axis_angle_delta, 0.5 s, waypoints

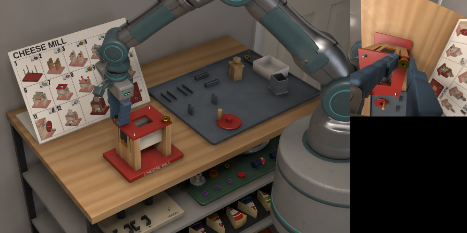R 484 433 153, 10 0 -99, 99 0 10, 25. Base. Camera -759 1073 1165, 67 -45 -59, -56 -83 1

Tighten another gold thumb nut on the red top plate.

position: 0.0 -0.3 0.0; rotation: -0.01 0.01 -1.00 14.9; gripper: 1.5
base: 0.0 0.0 0.0
